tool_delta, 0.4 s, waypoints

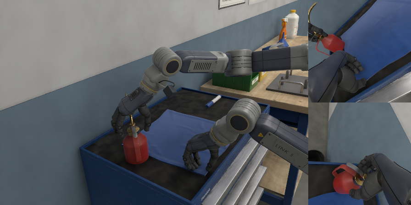R -88 404 689, -4 99 14, -95 0 -30, 64, tips 15 7 124, 21 86 126, 4 87 125, -12 87 122, -27 88 110. L 116 499 625, 0 100 0, 76 0 -65, 20, tips 15 -29 124, 21 -64 125, 3 -64 125, -12 -65 122, -28 -67 109. Camera 515, -3 41 91, 100 6 0

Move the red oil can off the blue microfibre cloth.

R500500500500500500476t500512500i500489500m500487500r500487500l500491500 L500501502499500500502t500501500i500499500m500498501r500500500l500500500
